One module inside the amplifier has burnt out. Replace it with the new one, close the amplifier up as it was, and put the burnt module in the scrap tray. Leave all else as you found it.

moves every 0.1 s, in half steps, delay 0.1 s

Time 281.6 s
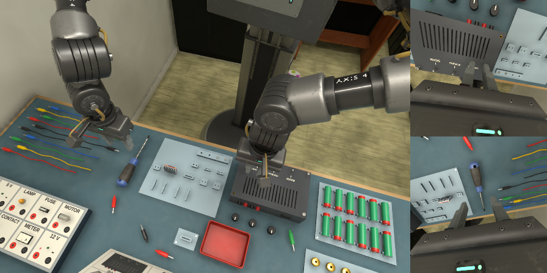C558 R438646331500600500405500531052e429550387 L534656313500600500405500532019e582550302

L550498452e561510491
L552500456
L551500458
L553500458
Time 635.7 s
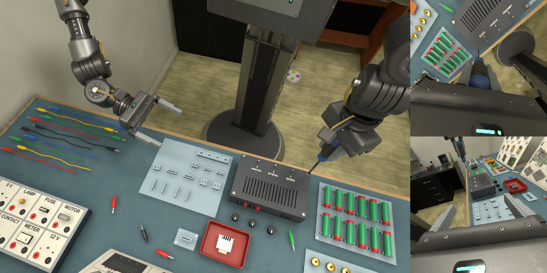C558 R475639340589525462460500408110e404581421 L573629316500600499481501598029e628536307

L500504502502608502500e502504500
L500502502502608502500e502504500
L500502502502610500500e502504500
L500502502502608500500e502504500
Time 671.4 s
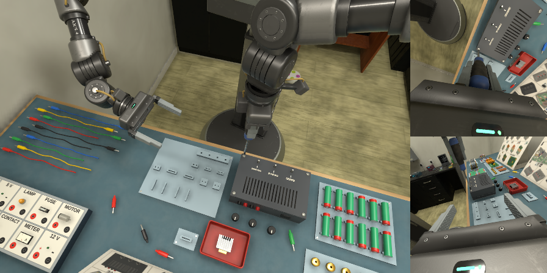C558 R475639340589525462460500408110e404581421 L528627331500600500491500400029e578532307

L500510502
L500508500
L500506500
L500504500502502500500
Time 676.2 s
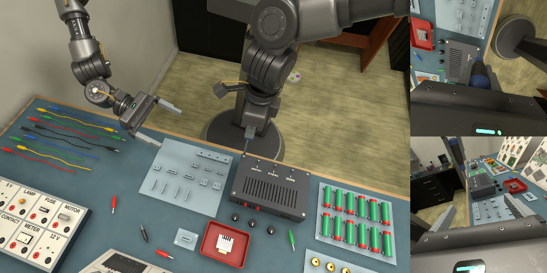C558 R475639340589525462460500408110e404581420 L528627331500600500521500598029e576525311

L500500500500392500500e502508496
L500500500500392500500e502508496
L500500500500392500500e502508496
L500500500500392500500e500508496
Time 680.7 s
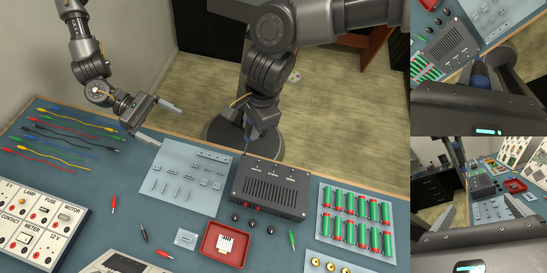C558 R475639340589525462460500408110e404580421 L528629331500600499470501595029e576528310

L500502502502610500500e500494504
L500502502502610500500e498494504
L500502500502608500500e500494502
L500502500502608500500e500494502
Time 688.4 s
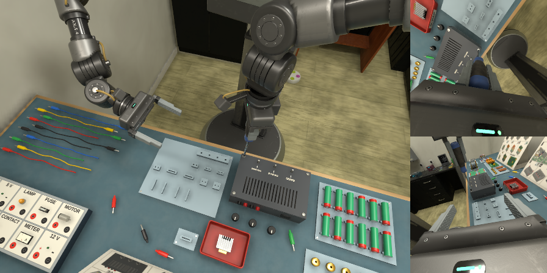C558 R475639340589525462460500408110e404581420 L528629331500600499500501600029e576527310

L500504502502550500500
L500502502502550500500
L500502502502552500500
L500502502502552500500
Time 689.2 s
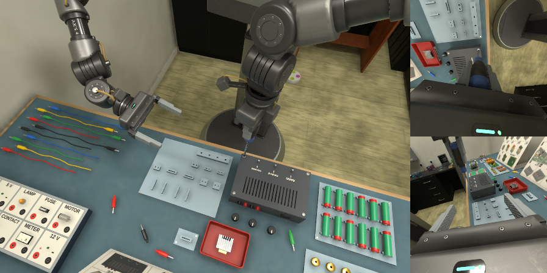C558 R475639340589525462460500408110e404581420 L528629331500600499564500577029e575525311

L498504502502542500500
L498504502502530500500
L500504502502516502500
L500504502502506502500
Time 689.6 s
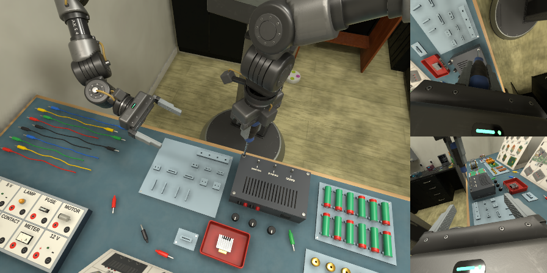C558 R475639340589525462460500408110e404581421 L528630331501600499581500558029e574524312

hold
hold
hold
hold
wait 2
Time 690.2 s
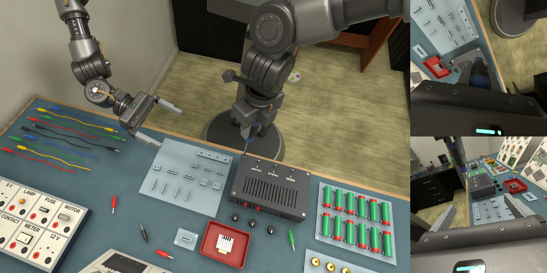C558 R475639340589525462460500408110e404581421 L528630331500600499583500556029e574524312

hold
L498498502
L498494502
L500488502
L500486502502496502500
L502490500500480500500
L500496500500458500500
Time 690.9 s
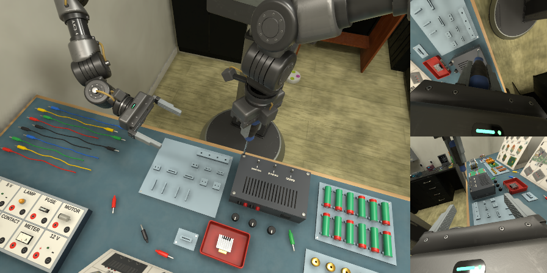C558 R475639340589525462460500408110e404581421 L528628331500600500582500557029e576523312

L500500500500428500500
L500500500500408500500e500504496
L500500500500396500500e500504498
L502500500500394500500e500506496
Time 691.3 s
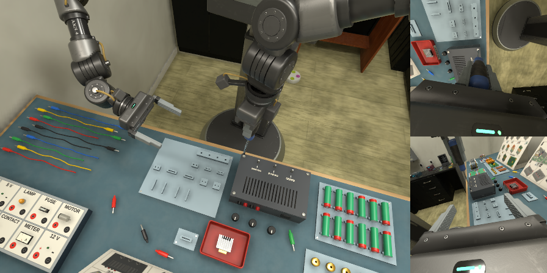C558 R475639340589525462460500408110e404581421 L528628331500600500558500581029e576524311

L502500500500394500500e503510494
L502500500500392500500e502508496
L500500500500394500500
L500500500500396500500
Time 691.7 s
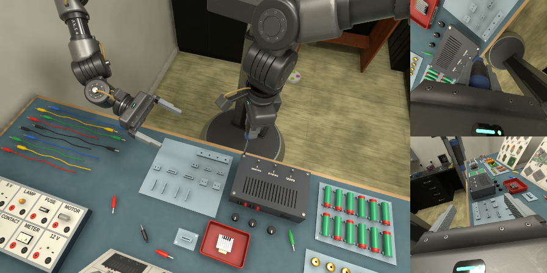C558 R475639340589525462460500408110e404581420 L528628331500600500480500598029e576526310

L500498502500394500500
L500500502500394500500e498506498
L500498500500394500500e498504500
L500498500500394500500e500504498
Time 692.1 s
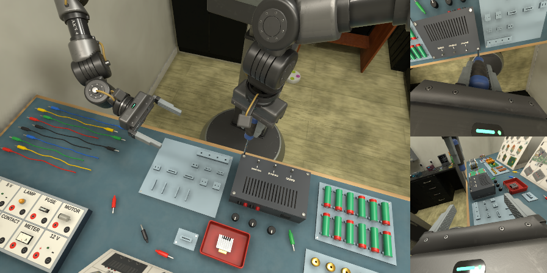C558 R475639340589525462460500408110e404581420 L528628331500600500420500560029e577528309

L500500500500392500500e500508496
L500500500500392500500e500508496
L500500500500394500500e500510496
L500500500500398500500e502508496
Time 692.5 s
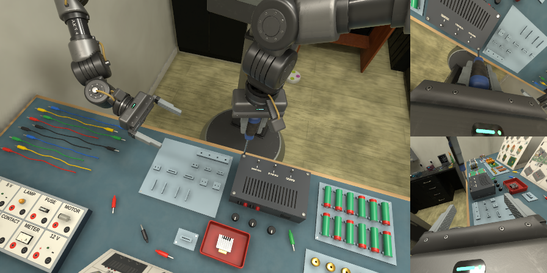C558 R475639340589525462460500408110e404580420 L528628331500600500400500491029e577529309

L502500500500414500500e502508498
L500500500500436500500e502506498
L500500500500464500500e500504498
Le498500500
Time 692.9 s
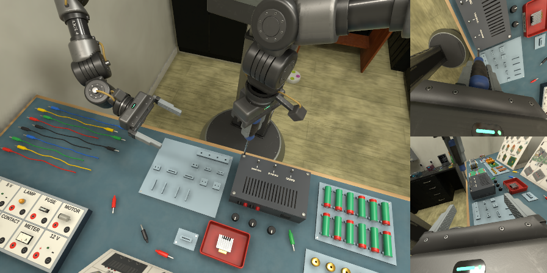C558 R475639340589525462460500408110e404581421 L528628331500600500419500441029e578530308

hold
hold
hold
hold
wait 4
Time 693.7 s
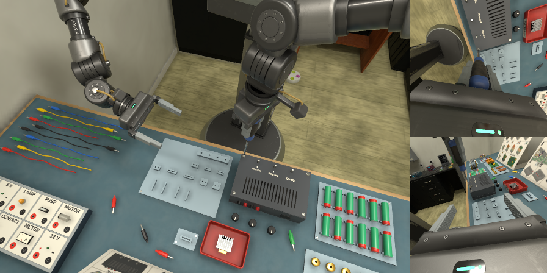C558 R475639340589525462460500408110e404581420 L528628331500600500426500433029e577530308

L502502500
L502506498
L502510500
L500508500
L500506500
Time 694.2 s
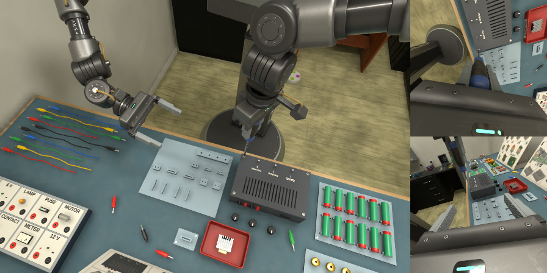C558 R475639340589525462460500408110e404581420 L528629331500600499426499433029e577531308

L500506500
L500504500502510500500
L500504500502522500500
L500504500502538500500
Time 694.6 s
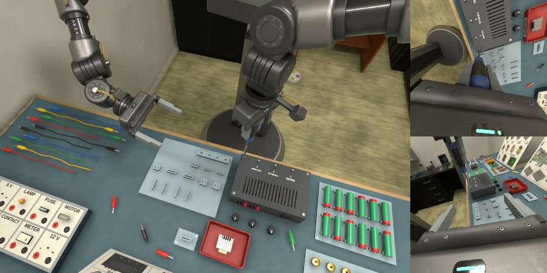C558 R475639340589525462460500408110e404581420 L528630330500600500424500436029e577532308

L502504500500550500500
L502504500500558500500
L502504500500558500500e498494504
L500504500500558500500
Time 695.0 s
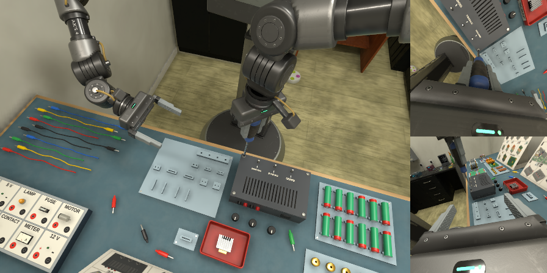C558 R475639340589525462460500408110e404581420 L528630330500600500407500464029e577532308

L500504500500558500500
L500504500500558498500
L500504500500558500500
L500504500500560500500
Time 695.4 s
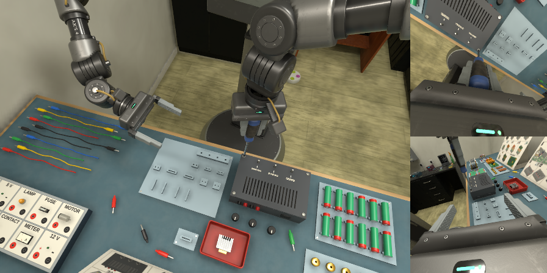C558 R475639340589525462460500408110e404581421 L528630330500600500400500502029e577530308

L500502502500560500500
L500504502500560500500e496494503
L500504500500560500500e496492503
L500504500502560500500e498494502
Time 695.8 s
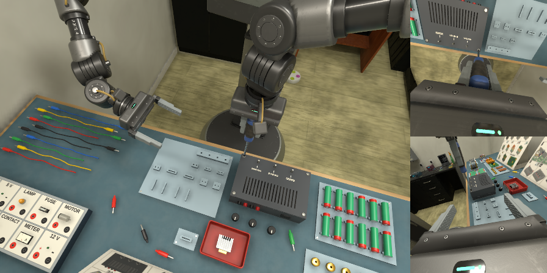C558 R475639340589525462460500408110e404581421 L528630331500600500408500540029e576530309

L500504500502560500500
L500502500500550500500
L500502502500538500500
L500502502500522500500
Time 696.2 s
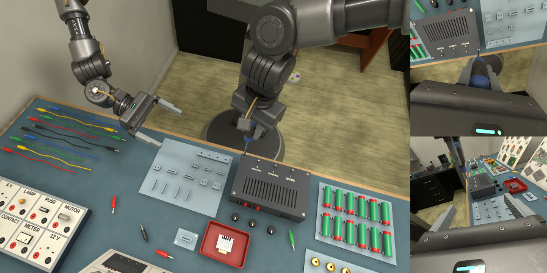C558 R475639340589525462460500408110e404581420 L528630330500600500427500568029e576528309

hold
hold
hold
hold
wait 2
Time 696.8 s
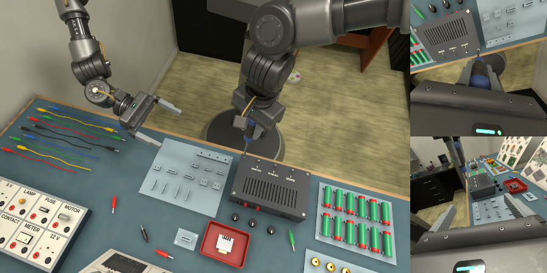C558 R475639340589525462460500408110e404580420 L528630331500600499431501573029e576528309

hold
L500502500502500500500
L500502500502496500500
L500502500502492500500
L500502500500490502500
L502500502
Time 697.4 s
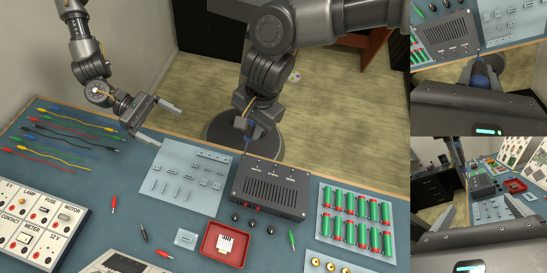C558 R475639340589525462460500408110e404580420 L528630330500600500430500571029e576528309

L502496502
hold
hold
hold
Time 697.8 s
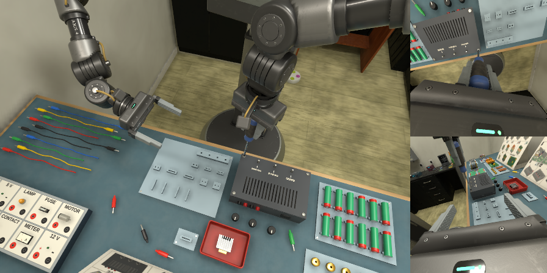C558 R475639340589525462460500408110e404581420 L528629331500600500428500569029e576528309

L500488500
L500476498502498498500
L494466497502492500500
L486466498500486500500
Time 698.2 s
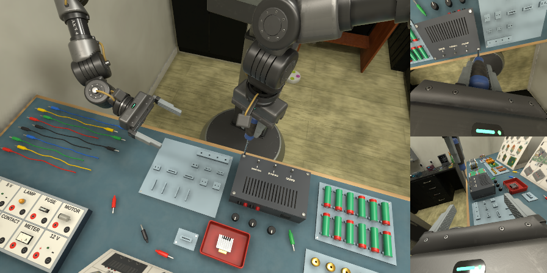C558 R475639340589525462460500408110e404580420 L528626330500600500427500568029e577527310

L476476495500480500500
L469488492500474500500
L469496490502470500500
L469496490502470502500
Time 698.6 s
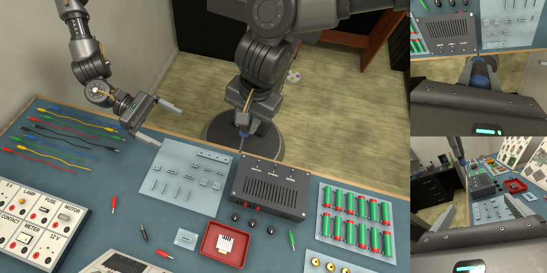C558 R475639340589525462460500408110e404580420 L524622330500600501419500559029e576524311

L471494490502470502500
R502498500500500500495 L469494490500470502500
R508498497498500498500 L467496490500468502500e477500509
R519498494498500496485 L465498492500470502500
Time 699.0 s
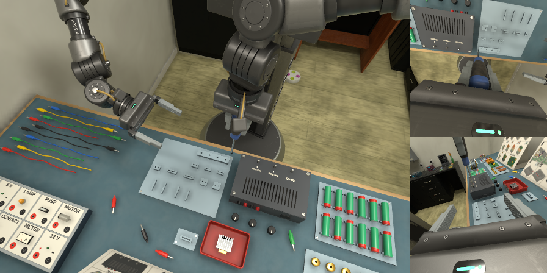C558 R475639339589525462460500408110e404580420 L517621327498600501408498538029e573526312

R533498490497500494500 L466504494502472500500
R544496487495500489490 L470512494502476500500
R548494484495500487500 L472526501500484500500
R551492482495500487490 L469536506500494502500
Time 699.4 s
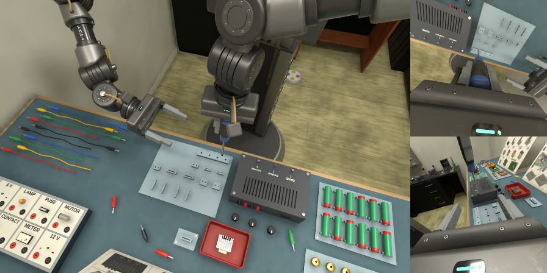C558 R481638337590519461461500408085e406584418 L510623326498600502402498521029e568527313

R548490484495502489500 L469540508
R548492486495502489493 L473538507
R548494486495500491500 L479530506
R548498484497500494494 L485522504
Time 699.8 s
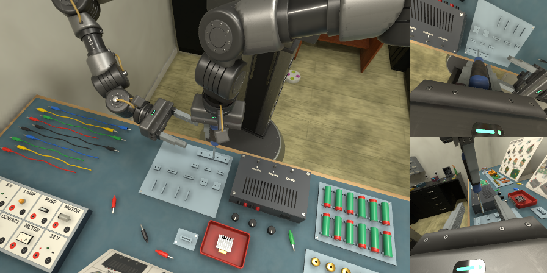C558 R491637334591511460460500408068e409590415 L505630328498600502402497519029e561533313

R545500481
R543502481500500498496 L498504502
R538504482
R534504486
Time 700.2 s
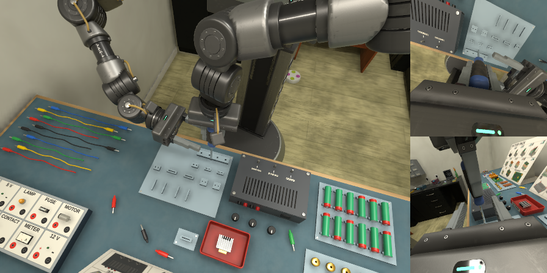C558 R500637330591509461460500408058e413594410 L503633328497600502402497519029e559535314

R524502489
R517500492
R509500495
R504500498500500500503
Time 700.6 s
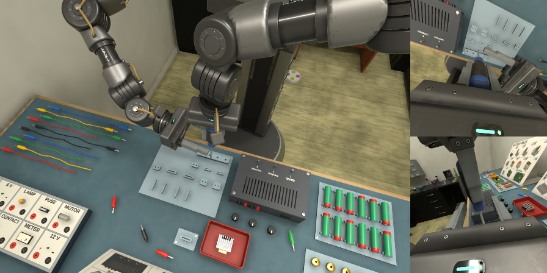C558 R504637328591509461460500408058e416595406 L503633328497600502402497520029e559536314

hold
hold
R502500502500500500495
hold
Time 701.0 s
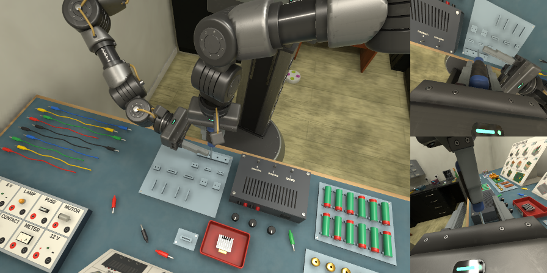C558 R504637328591509461460501408061e417595406 L503633328497600502402497520029e559536314

hold
R500500500500500500505
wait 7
L502500500
L502502500
L502504500
